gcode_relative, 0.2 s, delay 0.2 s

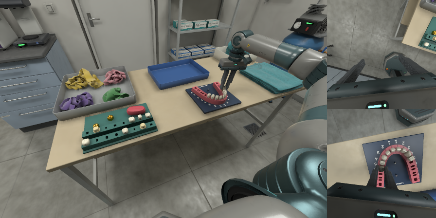R 538 -659 71, 0 0 -100, 42 91 0, 20. L 440 421 265, 0 0 -100, 33 -94 0, 128. Base. Head -28 44. Camera 127 -39 516, 64 -33 -69, -46 -89 0

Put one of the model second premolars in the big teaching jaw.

T1 G91 G1 X-0.1 Y-0.2 Z-5.1 A0.0 B0.0 C0.0 S0.0
